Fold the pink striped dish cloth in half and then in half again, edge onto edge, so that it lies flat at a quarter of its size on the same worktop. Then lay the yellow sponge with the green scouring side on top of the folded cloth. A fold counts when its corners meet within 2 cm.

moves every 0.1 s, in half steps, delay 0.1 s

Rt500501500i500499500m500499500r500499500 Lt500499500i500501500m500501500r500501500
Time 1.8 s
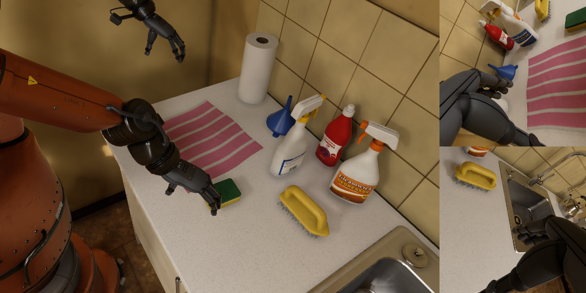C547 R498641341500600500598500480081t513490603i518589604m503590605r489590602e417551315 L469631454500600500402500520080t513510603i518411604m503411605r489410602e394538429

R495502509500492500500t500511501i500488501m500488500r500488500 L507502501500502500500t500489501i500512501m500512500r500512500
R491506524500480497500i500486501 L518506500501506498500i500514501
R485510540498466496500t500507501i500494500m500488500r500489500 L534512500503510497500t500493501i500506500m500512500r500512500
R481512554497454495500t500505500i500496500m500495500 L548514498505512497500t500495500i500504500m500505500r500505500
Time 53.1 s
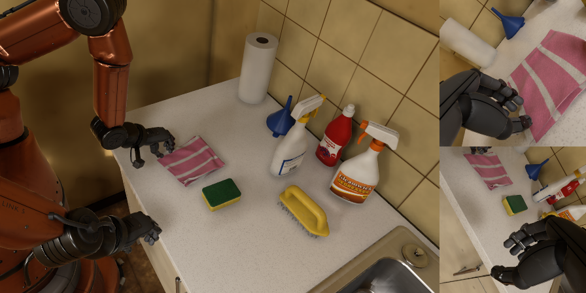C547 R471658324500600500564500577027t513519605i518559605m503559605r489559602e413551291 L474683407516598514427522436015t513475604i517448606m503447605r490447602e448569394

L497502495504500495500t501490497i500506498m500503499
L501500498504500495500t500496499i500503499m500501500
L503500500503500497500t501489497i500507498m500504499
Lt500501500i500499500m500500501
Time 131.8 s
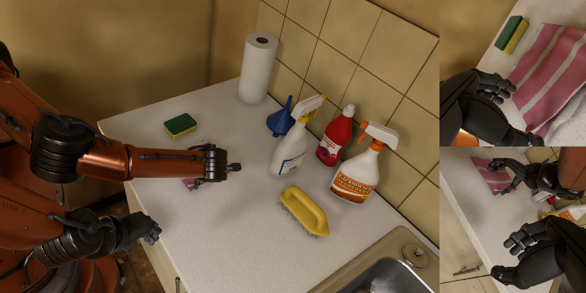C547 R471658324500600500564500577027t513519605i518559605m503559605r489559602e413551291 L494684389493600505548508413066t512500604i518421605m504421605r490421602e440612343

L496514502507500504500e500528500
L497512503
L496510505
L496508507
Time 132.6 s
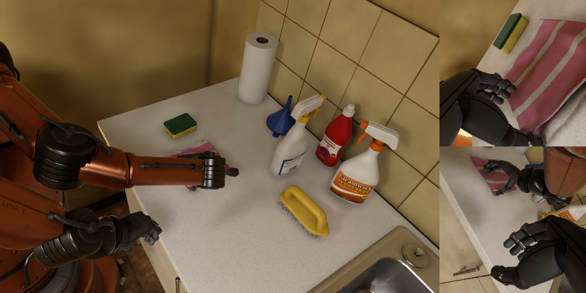C547 R471658324500600500564500577027t513519605i518559605m503559605r489559602e413551291 L492689391491599510548513413067t512501604i518421605m504421605r490421602e440616343

L499510504489500494500
L499512504486500491500t501499500
L499510502491500495500t502498501
hold
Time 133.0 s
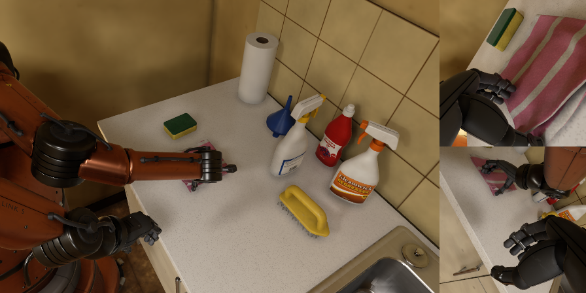C547 R471658324500600500564500577027t513519605i518559605m503559605r489559602e413551291 L492690392495600502548504413067t511501604i518421605m504421605r490421602e440614343

Lt502498501
hold
Lt503504501i500493500m500493501r500493500
L499508502t503511498i500490499m500487500r500491500
Lt503512497i500489497m500486499
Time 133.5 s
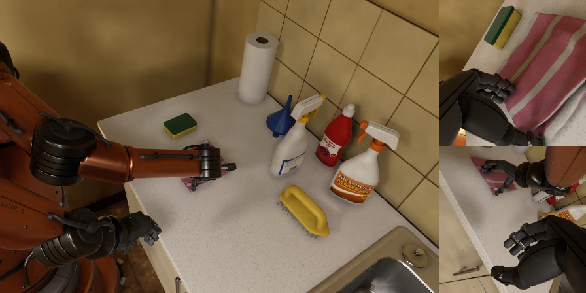C547 R471658324500600500564500577027t513519605i518559605m503559605r489559602e413551291 L492690392496600501548503412075t512503605i518414605m503416606r490416603e440613343

L497510500t502512496i500494498m500488499r500494499
Li500499499m500492499
Lt499501500
Lt498497502i500501501m500500501
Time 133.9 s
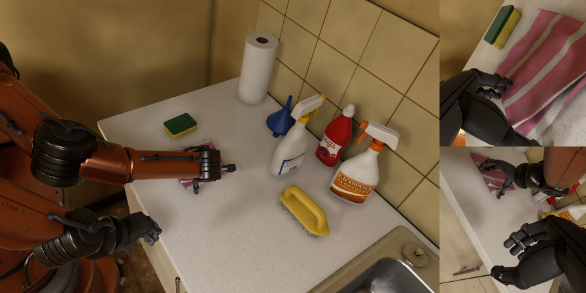C547 R471658324500600500564500577027t513519605i518559605m503559605r489559602e413551291 L492691392495600502548504413080t514514601i518410604m503404604r490410602e440614343

Lm500502501
Lm500503501
L500502500t500497501i500502501m500504501
L500496500m500505502
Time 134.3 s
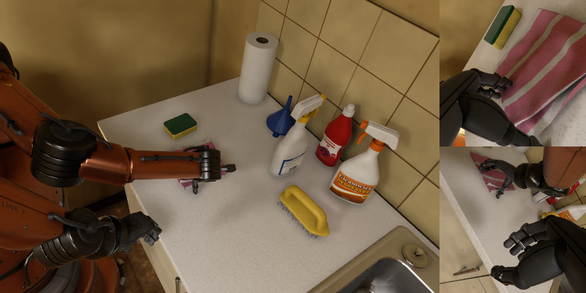C547 R471658324500600500564500577027t513519605i518559605m503559605r489559602e413551291 L492691392495600502548504413080t513512603i518410604m503404604r490410602e440614343

L500488500m500506502
L498476499m500506501
L498466499t500491501i500505501m500509500r500507500
L503468497502506501500t500484501i500512501m500512499r500513500
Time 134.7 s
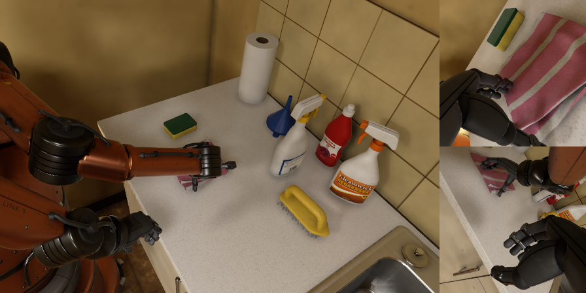C547 R471658324500600500564500577027t513519605i518559605m503559605r489559602e413551291 L492687392495600501548503413080t513509604i518412605m503411606r490410602e440612342

L505476497505512504500i500512500m500510499r500513500
L507486495t500489500i500511500m500511500r500513500
L507492495t500496500i500510500m500512500r500507500
L505498497t500495500i500505500m500505500r500505500
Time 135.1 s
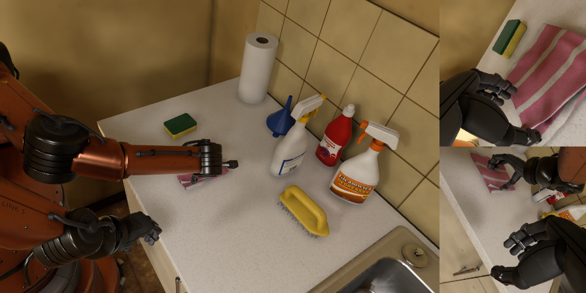C547 R471658324500600500564500577027t513519605i518559605m503559605r489559602e413551291 L493683391494600504544506410055t513493605i518427605m503425605r490427602e439609341

Li500504500m500505500r500504500
Lt500495500i500501500m500501500
Lt500499500i500501500m500503500
Lt500496500i500503500
Lt500501500i500501500m500501500
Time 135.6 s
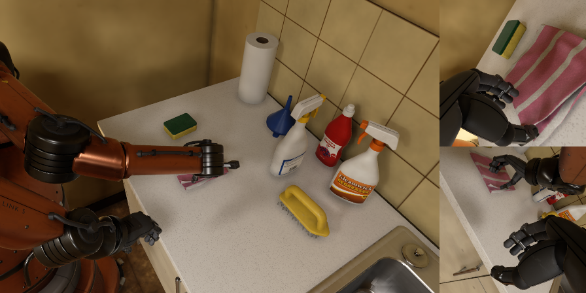C547 R471658324500600500564500577027t513519605i518559605m503559605r489559602e413551291 L493683391494600504544506410044t513489605i518432606m504432605r490431602e439609341

L498500499
L498510493506500502500
L496520489510498503500
L498522493509498505500
L500520497506498502500
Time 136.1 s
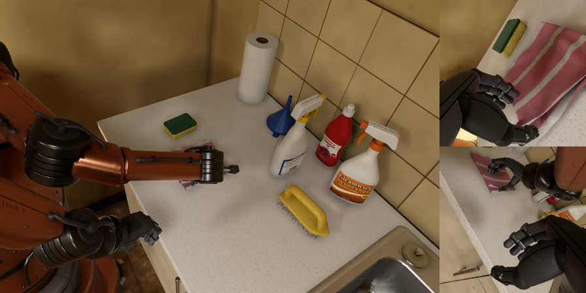C547 R471658324500600500564500577027t513519605i518559605m503559605r489559602e413551291 L493686389492599508544511411044t513489605i518433606m504432605r490431602e439614341

L500516500
L497512500500500500500
L499510502
L500508500
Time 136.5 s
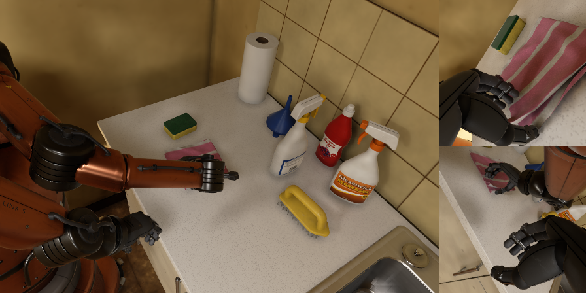C547 R471658324500600500564500577027t513519605i518559605m503559605r489559602e413551291 L493689389491599510545513411044t513489605i518433606m504432605r490431602e439616342

L500504500
hold
hold
L500504497503500503500
L502502494506498505500t500496500i500504500m500504500r500505500
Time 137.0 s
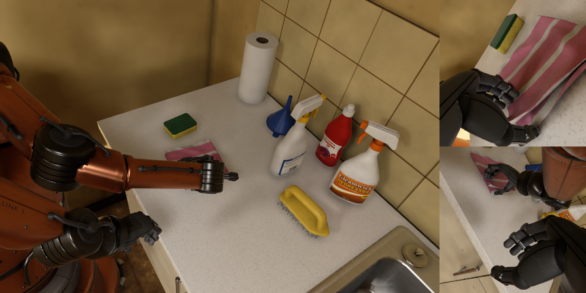C547 R471658324500600500564500577027t513519605i518559605m503559605r489559602e413551291 L493690389491599510545513411043t513488604i518433606m504432605r490431602e440617342

L503504490507498504500t500496500i500503500m500502500r500507500
L506504489509500505500t500492499i500506499m500503499r500507500
L506504489509500505500t501488498i500508499m500504499r500506500
L506504489509500505500t501492499i500506499
